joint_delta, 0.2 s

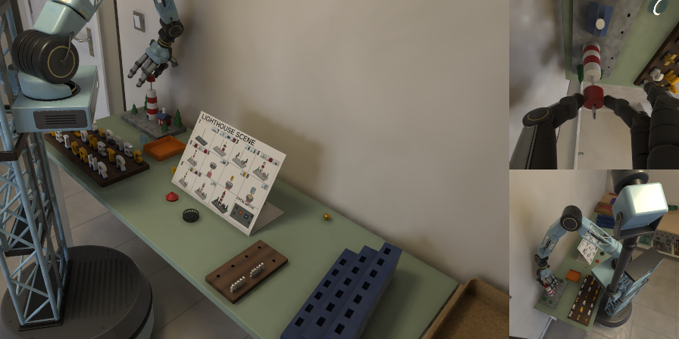R joints -46 43 8 105 37 36 160, 367 594 241, -33 29 -90, -75 -66 6, 31, tips 0 -29 176, 30 95 177, 0 25 178, -30 95 177. Torso joints 640. Base. Camera 331 -1312 951, 24 81 -54, 97 -24 8

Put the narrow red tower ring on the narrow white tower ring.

R507534509497512470476485t500508498i500500500m500489497r500500500 B500500500
